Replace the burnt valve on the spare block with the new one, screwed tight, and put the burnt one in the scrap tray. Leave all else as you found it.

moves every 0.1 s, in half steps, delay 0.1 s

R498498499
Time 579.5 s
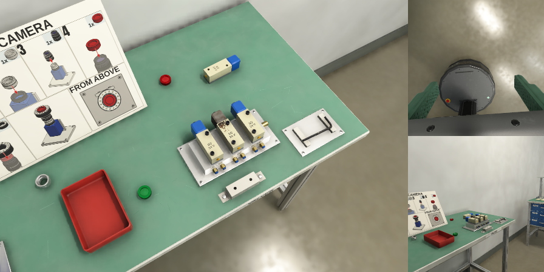C562 R625641251500600500597500476110e578543181

B503501500
B510503500
B520507500
B530511500
R498502503 B538514499
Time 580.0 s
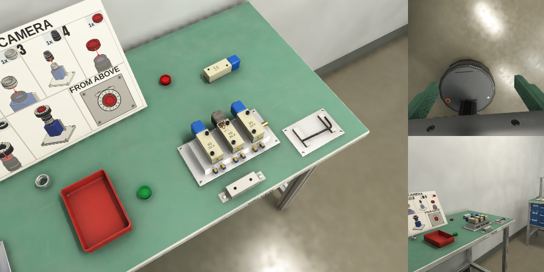C562 R625640257500600500597500476110e578543185

B546516499
B552518500
B557519500
B561521499
B563522499
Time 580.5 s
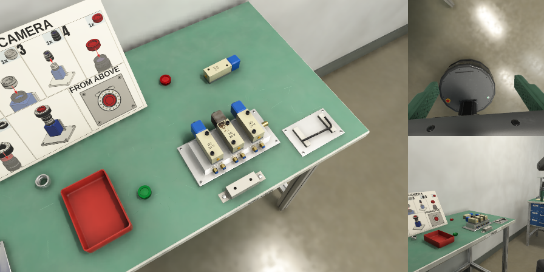C562 R622640286500600500597500476110e576543213

B563522499
B561521500
B558520500
B553518499
B547516499
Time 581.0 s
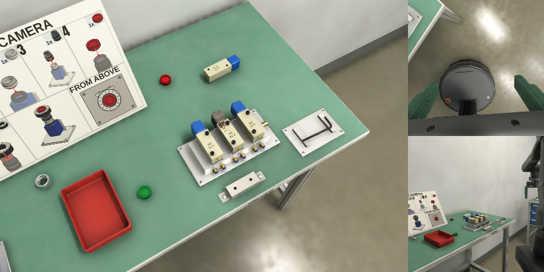C562 R619641322500600500597500475110e573543249

R500498496 B540514500
B532511500
B523508500
B513505500
hold
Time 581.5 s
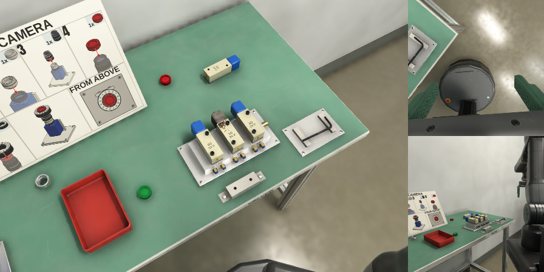C562 R618641341500600500597500475110e571543270

hold
hold
hold
hold
hold
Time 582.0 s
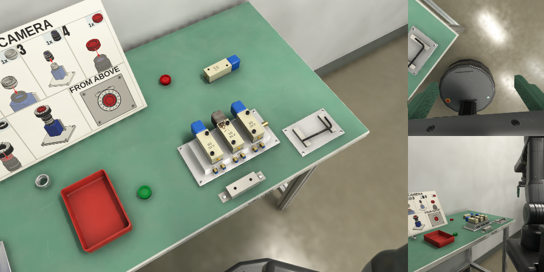C562 R618641341500600500597500475110e571543271

hold
R466504500500520500492
R431508501500540500480
R402512503500554500500
R384518503500564500474
R380520503500568500500
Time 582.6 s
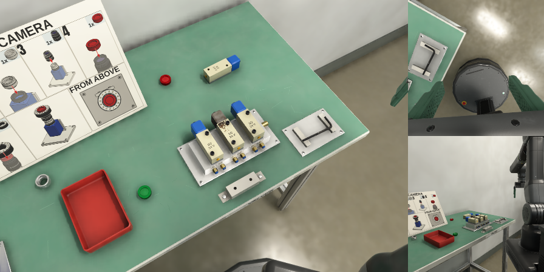C562 R605642342500600500587500451090e567542269

R381520501502568501489
R381518501502568501500
R378516497502568501488
R379516500501568503500
R383516502501568503488
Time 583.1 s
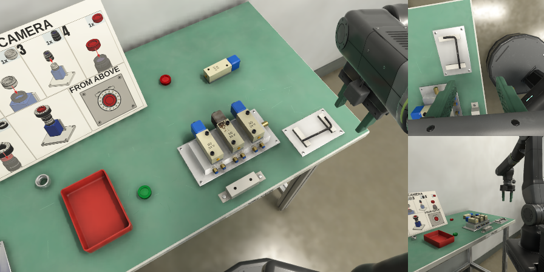C562 R572648342501600500539500408055e559541264

R381516501499570502500
R377514499499570502488
R376516501502568501500
R378518502502566501491
R390516501501562503500
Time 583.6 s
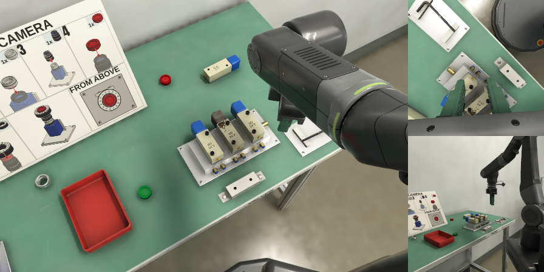C562 R538652342501600500474500403031e551542266

R406514501501554503496
R432510499501542503500
R454506497499528502500
R478502499499514502500
hold
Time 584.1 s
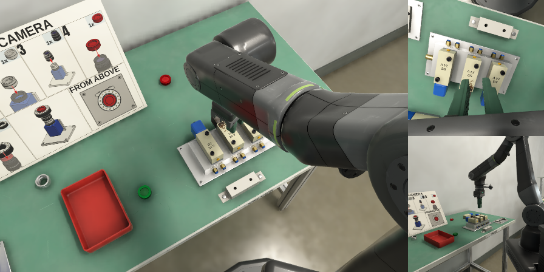C562 R516656342501600500435500424018e542544271

R501498498
R501498498
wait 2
R503498499
hold
R504498497
hold
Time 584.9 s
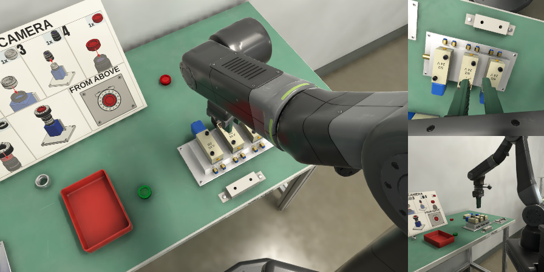C562 R515656342500600500433500425018e542544271

hold
hold
R507520495
R512544491502502501500
R513554493
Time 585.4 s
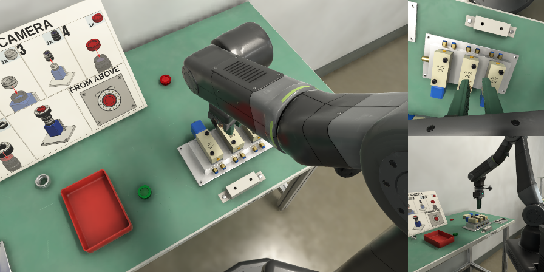C562 R516659341500600500433500425018e542544272

R511552497
R507542499500502500500
R503530499
R502514496
R501504498
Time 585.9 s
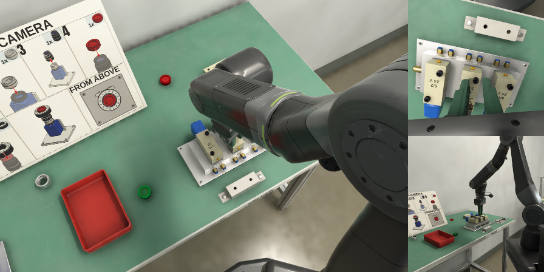C562 R517671341500600500432500427018e539547278

hold
hold
R503508499
R504516502
R502516501
R500510500500500500482
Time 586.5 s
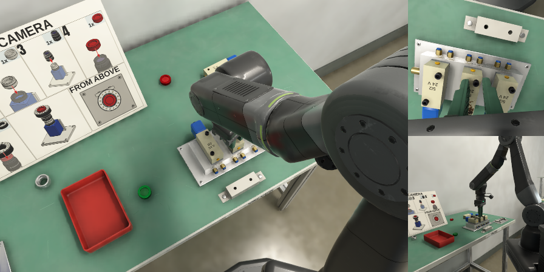C562 R518673341500600500432500427018e538548280

hold
hold
R501500498
hold
hold
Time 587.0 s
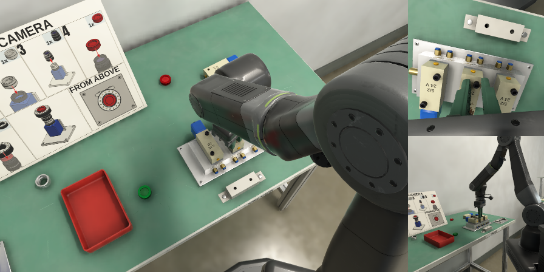C562 R517674341500600500432500427009e537548281

R503500499500492500500
R503500499500450500500
R503500499500406500500
R502500501500388500500
R502500501500384500500
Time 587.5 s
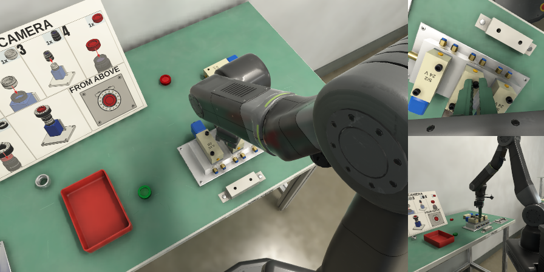C562 R517674341500600500464500407008e537548281

R503500499500384500500
R503500499500384500500
R503500499500384500500
R503500499500384500500
R503498499500384500500
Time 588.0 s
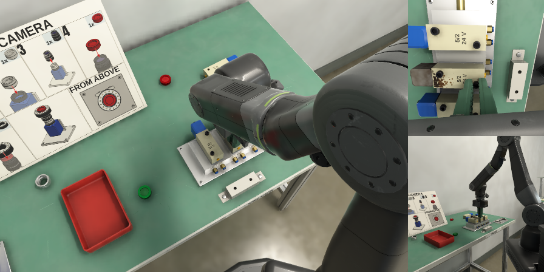C562 R517674341500600500575500434008e537548281

R503498499500384500500
R503498499500384500500
R503498499500384500500
R503498499500384500500
R503498499500384500500
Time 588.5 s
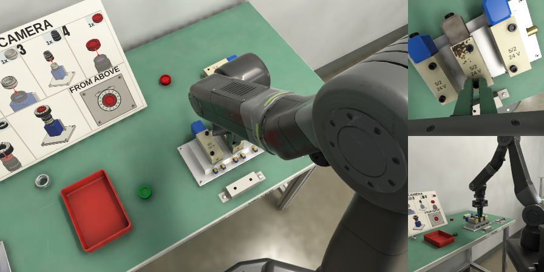C562 R517674341500600500596500528008e537548281

R504498500500384500500
R505498498500384500500
R505498498500384500500
R504498500501384498500
R504498500501384498500
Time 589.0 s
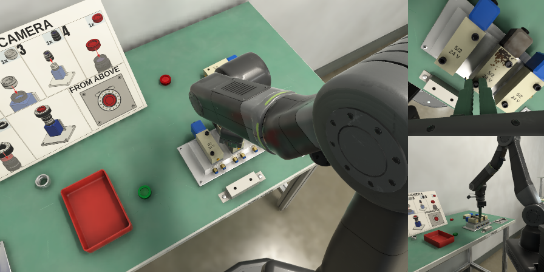C562 R517674341500600499518501598008e537548281

R504498500500384500500
R504498500500384500500
R504498500502384501500
R504498500503384499500
R504498500501384498500
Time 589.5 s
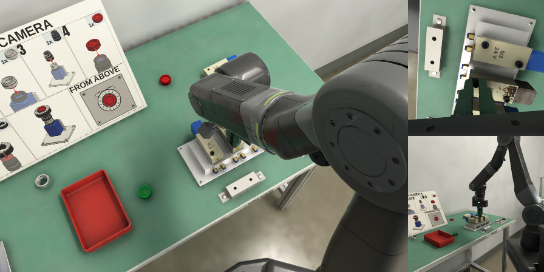C562 R517674341500600499420500560008e537548281

R504498500501382498500
R505498498500392500514
R505498498500436500508
R505498498501490498500
R504498500501548498500
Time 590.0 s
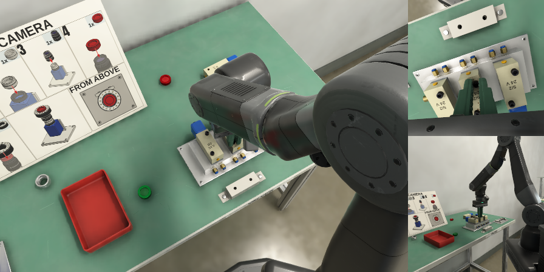C562 R517674341500600500405500470018e537548281

R501498498500594500500
R501498498500614500500
R501498498500616500500
R500500500500616500500
R500500500500616500500
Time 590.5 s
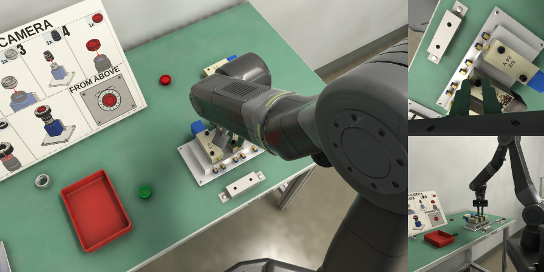C562 R518674341501600500412501548016e537548281

R501500498500616500500
R501498498500616500500
R501498498500616500500
R501498498500616500500
R501500498500616500500
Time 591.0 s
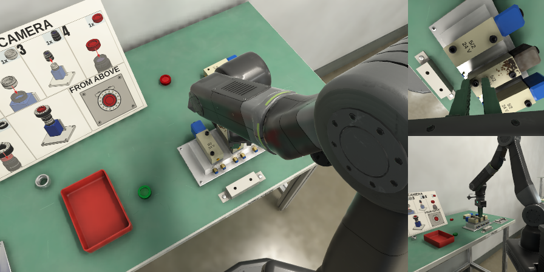C562 R517674341500600499504501600016e537548281

R501500498500616500500
R503500499500616500500
R503500499500616500500
R502500501500616500500
R500500500500616500500
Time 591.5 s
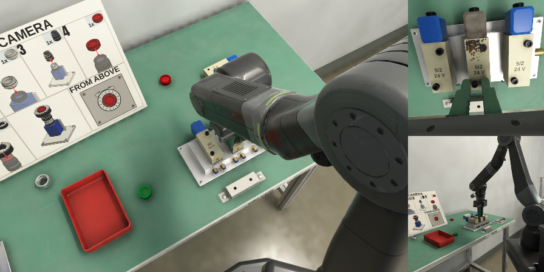C562 R517674341500600500592500540016e537548281

R501498498500616500500
R501498498500616500500
R503498499500616500500
R503500499500616500500
R501500498500616500500
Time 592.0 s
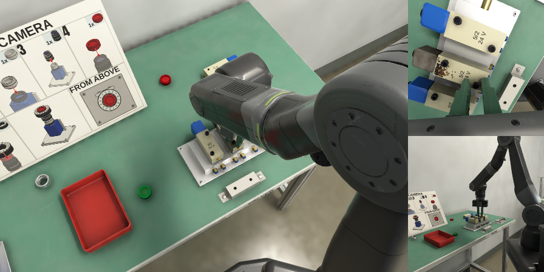C562 R517674342500600500577500436016e537548281

R501498498502616501500
R501498498502616501500
R504498497500616500500
R503500499500616500500
R503500499500608500484
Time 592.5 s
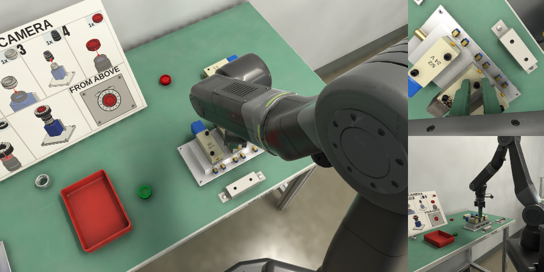C562 R518674341500600500476500403016e537548281

R501498498500564500500
R501498498
hold
hold
hold
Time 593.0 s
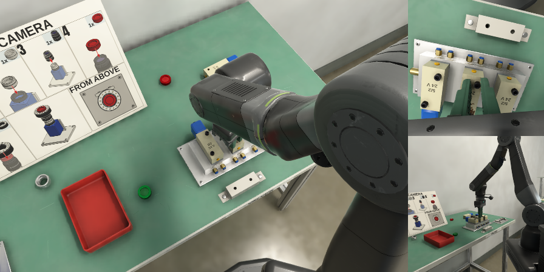C562 R517674341500600500432500427009e537548281

hold
R503498499500450500500
R503498499500400500500
R503498499500384500500
R503498499500384500500
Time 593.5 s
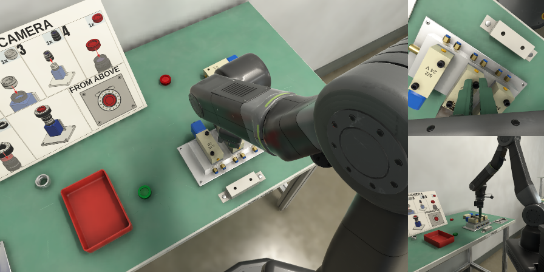C562 R517674341500600500474500403009e537548281

R501498498500384500500
R501498498500384500500
R501500498500384500500
R501500498500384500500
R501500498499384502500
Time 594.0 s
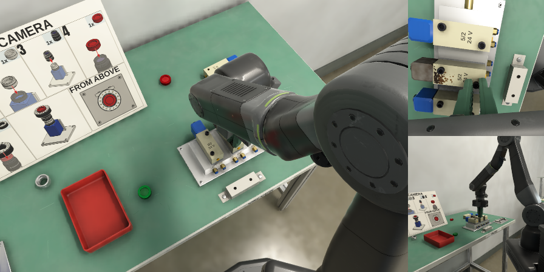C562 R517674341500600500575500434009e537548281

R501500498499384502500
R502500496500384500500
R502498496500384500500
R502500496500384500500
R502500496500384500500
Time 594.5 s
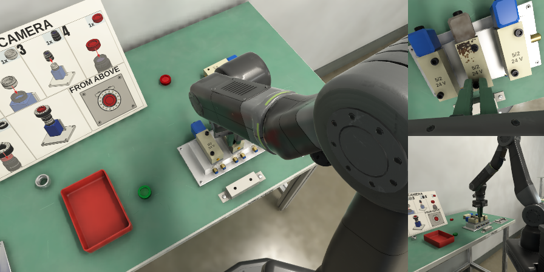C562 R517674341499600500592501538009e537548281

R504500497500384500500
R504500497500384500500
R504500497501384498500
R504500497501384498500
R504500500500384500500
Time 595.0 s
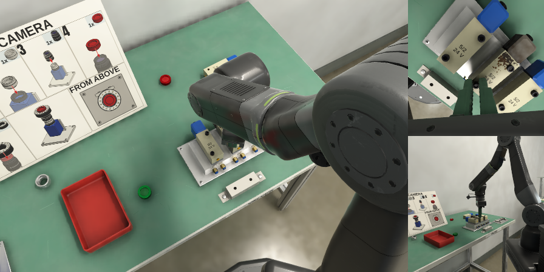C562 R517674341500600500506500600009e537548281

R504500500500384500500
R504500500501384498500
R504500500501384498500
R504500500500384500500
R504500500500384500500
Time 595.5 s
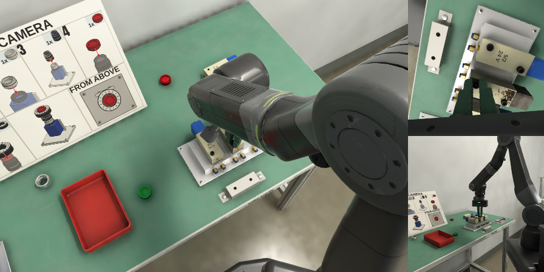C562 R517674341500600500413501550009e537548281

R504500502502384501500
R504500502502392501515
R504500502500436500507
R501498503500490500500
R502500501502550501500
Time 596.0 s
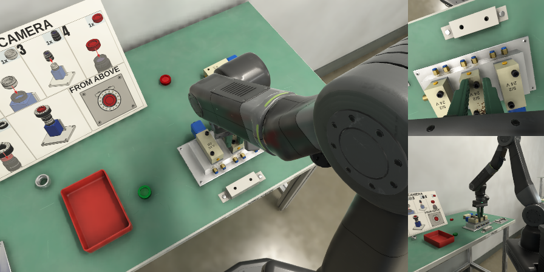C562 R517674341500600499405500470024e537548281

R501498498502594501500
R501498498500612500500
R501498498500616500500
R501500498500618500500
R503498499500616500500
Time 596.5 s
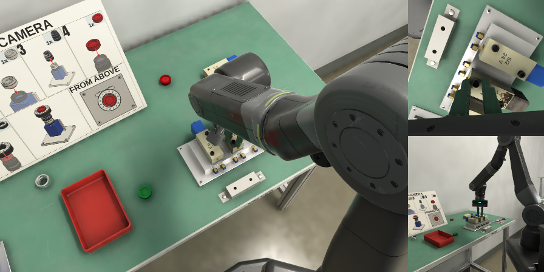C562 R517674341500600500418500558016e537548281

R503498499500616500500
R503498499500616500500
R501500498500616500500
R501500498500616500500
R501500498500616500500
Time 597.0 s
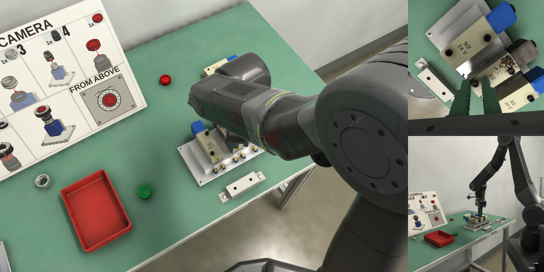C562 R517674341500600500516500599016e537548281

R501498498500616500500
R503498499500616500500
R502500501500616500500
R500500500499616502500
R501500498499616502500
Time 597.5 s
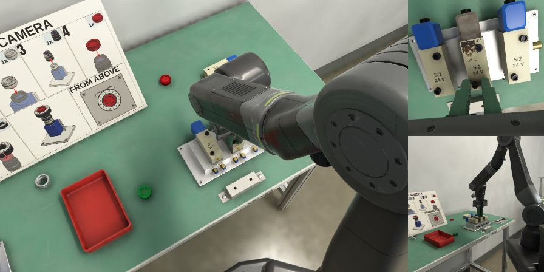C562 R517674341500600500596500530016e537548281

R503500499500616500500
R501500498500616500500
R501498498500616500500
R503498499500616500500
R501500498500616500500
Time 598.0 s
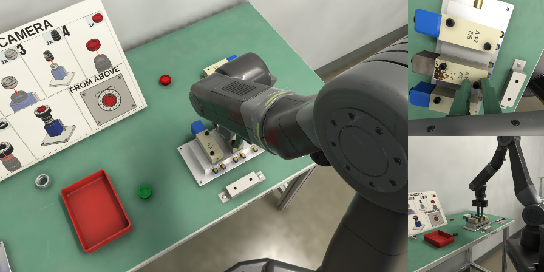C562 R517674342500600500569500427016e537548281

R501500498500616500500
R501500498500616500500
R501498498500616500500
R502498496500616500500
R502498496501608498484
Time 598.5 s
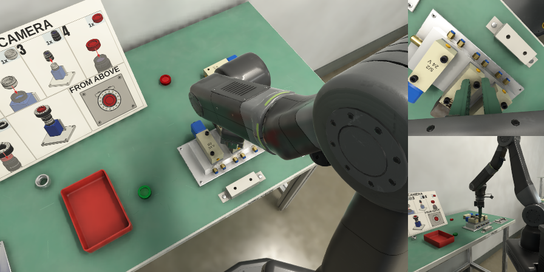C562 R517674341500600500465500406016e537548281

R503500499501564498500
R503500499502510501500
R503500499502452501500
R502498501500406500500
R502498501500386500500
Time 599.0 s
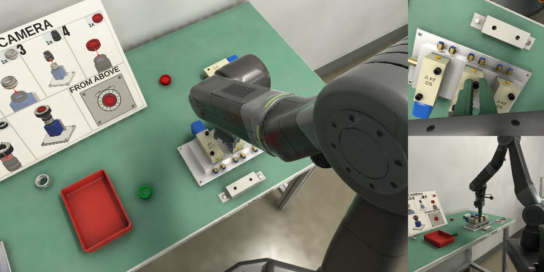C562 R517674341500600500463500407008e537548281

R500498500500384500500
R500498500500384500500
R500498500500384500500
R500498500500384500500
R503498499500384500500
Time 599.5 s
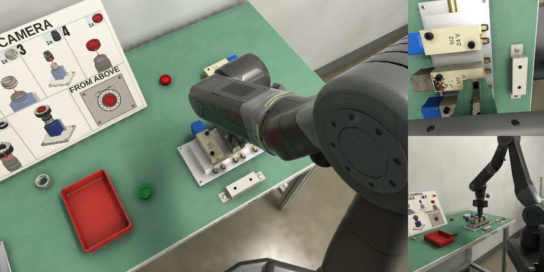C562 R517674341500600500558500419008e537548281

R503498499500384500500
R503498499500384500500
R503498499500384500500
R503498499500384500500
R503498499500384500500
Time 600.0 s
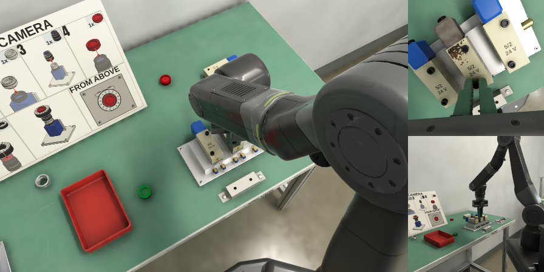C562 R517674341500600500599500516008e537548281

R503498499500384500500
R503498499500384500500
R503498499500384500500
R503498499500384500500
R503498499500384500500
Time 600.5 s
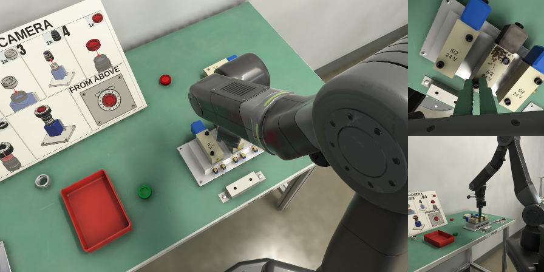C562 R517674341500600500529500596008e537548281

R503498499500384500500
R504498497500382500500
R503498499500382500500
R503498499500384500500
R503498499502384501500
